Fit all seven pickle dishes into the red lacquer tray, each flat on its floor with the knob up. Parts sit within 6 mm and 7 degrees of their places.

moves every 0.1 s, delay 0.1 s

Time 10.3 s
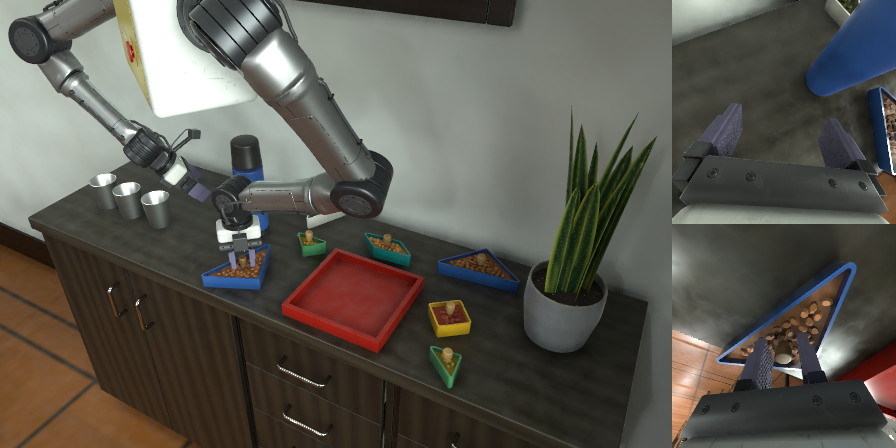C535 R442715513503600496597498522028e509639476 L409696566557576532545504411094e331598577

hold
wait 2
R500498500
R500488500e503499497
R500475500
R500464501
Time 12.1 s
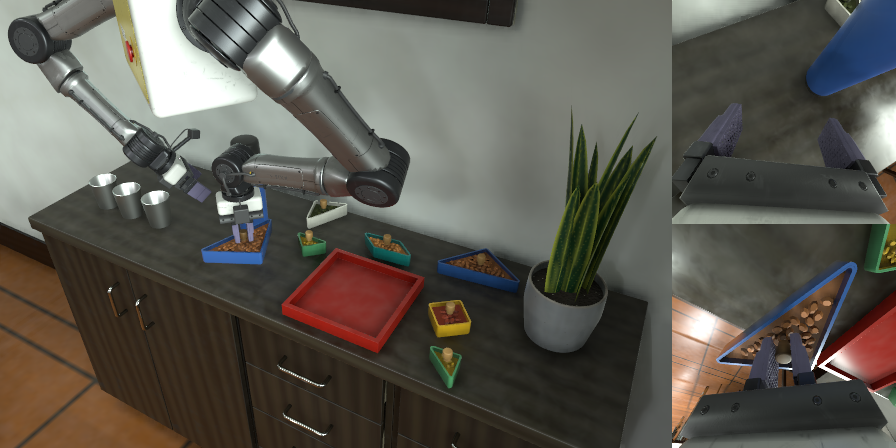C535 R447695512503600497597498525018e518632476 L409696566557576532545504411094e331598577

R551497484500490500500
R552498485500490500500
R551499484500490500500
R550500484500490499500
R546501485500491499500
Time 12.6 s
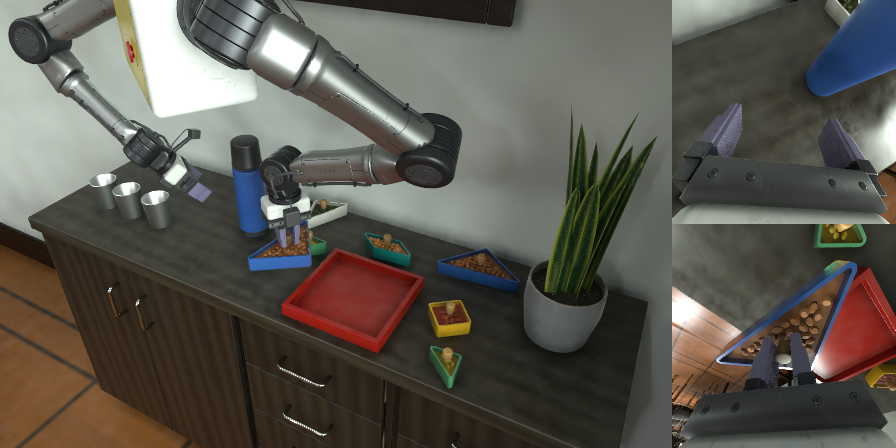C535 R474693504504600498590498543018e539615464 L409696566557576532545504411094e331598577

R540503488500492500500
R528509491500494500500
R517514495
R507513498500499500500
R502509500
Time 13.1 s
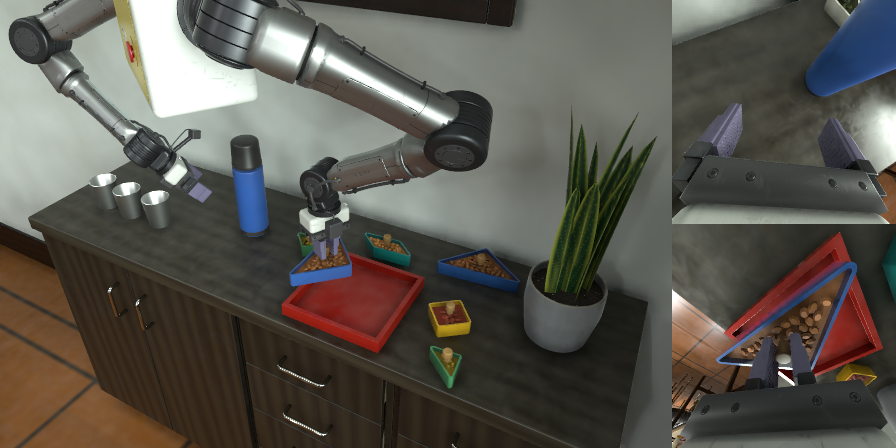C535 R492697498504600498584497554018e546604457 L409696566557576532545504411094e331598577

R500504500
hold
hold
hold
R500503501
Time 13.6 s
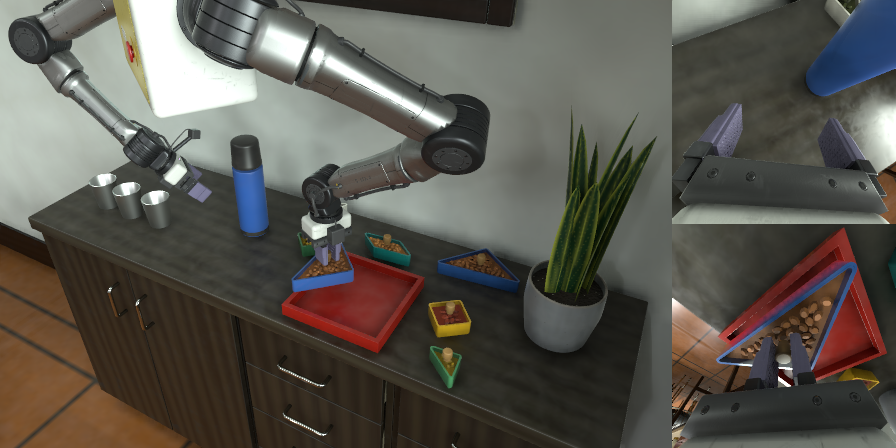C535 R492700498504600498584497554018e546605457 L409696566557576532545504411094e331598577

R500507501499499500500
R500510501
R500511500
R500513499
R499513500
